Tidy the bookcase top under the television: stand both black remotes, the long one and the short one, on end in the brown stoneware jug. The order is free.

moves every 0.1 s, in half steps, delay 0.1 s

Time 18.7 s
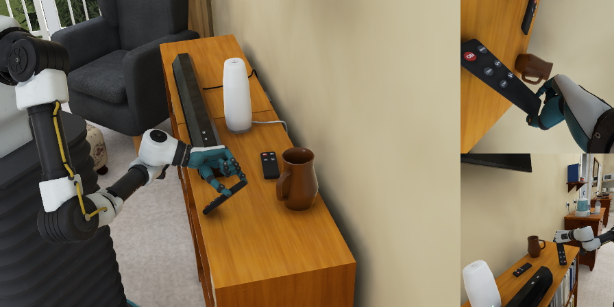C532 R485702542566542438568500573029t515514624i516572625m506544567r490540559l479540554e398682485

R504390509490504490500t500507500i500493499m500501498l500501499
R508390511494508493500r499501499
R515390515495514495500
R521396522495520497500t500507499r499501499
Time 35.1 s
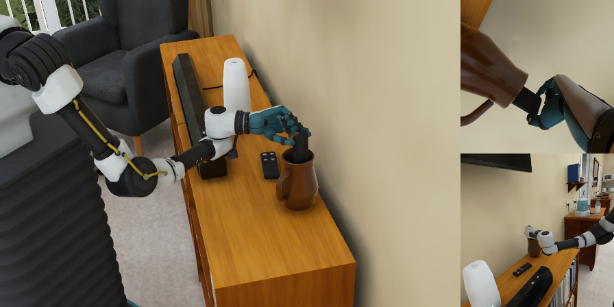C532 R526693565565498424576502565029t515516624i515575625m507545565r490543558l479541553e423688528

R498518500
R498510500t499505500i501495500
Rt499502500i500498500
Rt500499500i500501500
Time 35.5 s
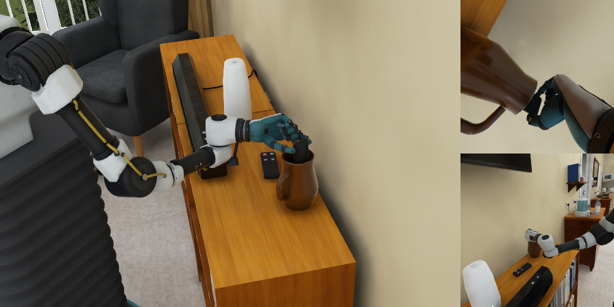C532 R526696565565499424576501565029t515516624i515575625m507545565r490543558l479541553e423688529

Rt500497500i499503500
Rt500495500i500505500
Rt500494500i500508500m500499504r500498503l500499502
Rt500497500i500506500m500499507r500498504
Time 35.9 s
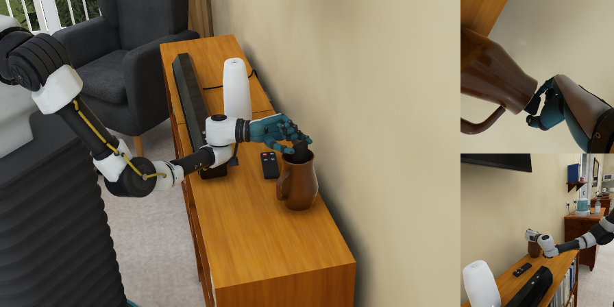C532 R526696565566499424576501565036t515511624i515580626m507545565r490542558l479541553e423688529

Ri500503500m500499507r500499503l500499505
Rm500500505r500500502
Rm500500503r500500502l500499504
Rl501499502
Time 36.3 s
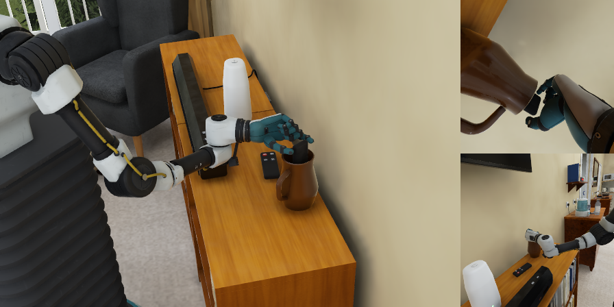C532 R526696565565499424576501565039t515510624i515583626m507544572r490541562l478540557e423688529

Rr500500502l501500502
Rm500500501r500500502
hold
R498494500r500500502
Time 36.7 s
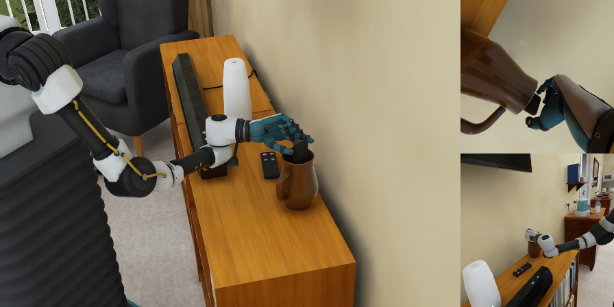C532 R526696565565499424576501565039t515510624i515583626m507543574r490541564l479539559e423688529

R496490501
R491476508
R485458517502502500500
R480450524507504503500
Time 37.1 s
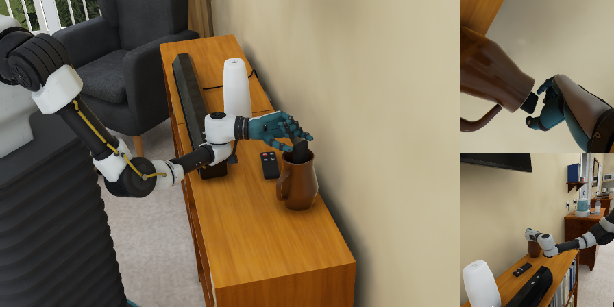C532 R526693566565499424576501565039t515510624i515583626m507544574r490541566l479539560e423688529

R479456529514508507500
R482472530519512513500
R484484530524516516500
R486496529526516517500
